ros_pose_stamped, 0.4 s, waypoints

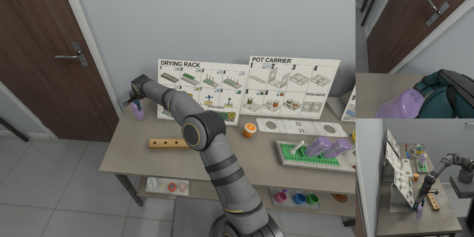R 559 413 110, 0 0 -100, 79 61 0, 41, tips 13 11 104, 18 65 105, 4 64 105. Base. Head 5 50. Camera 17 166 679, 64 6 -77, 9 -100 0
pose: {position: {x: 0.5588, y: 0.4131, z: 0.1098}, orientation: {x: -0.441, y: -0.898, z: 0.000, w: 0.001}}
gripper: {position: 0.0411}
thumb: {thumb_x: 0.0126, thumb_y: 0.0108, thumb_z: 0.1043}
index: {index_x: 0.0180, index_y: 0.0650, index_z: 0.1054}
middle: {middle_x: 0.0037, middle_y: 0.0641, middle_z: 0.1055}
base: {forward: 0.0000, left: 0.0000, turn_left: 0.000}
head: {pan: 0.087, tilt: 0.873}

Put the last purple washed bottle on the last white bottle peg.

pose: {position: {x: 0.5458, y: 0.3914, z: 0.1626}, orientation: {x: -0.449, y: -0.894, z: 0.000, w: 0.001}}
gripper: {position: 0.0262}
thumb: {thumb_x: 0.0137, thumb_y: 0.0242, thumb_z: 0.1026}
index: {index_x: 0.0176, index_y: 0.0557, index_z: 0.1041}
middle: {middle_x: 0.0040, middle_y: 0.0580, middle_z: 0.1042}
base: {forward: 0.0000, left: -0.0002, turn_left: 0.000}
head: {pan: 0.087, tilt: 0.874}
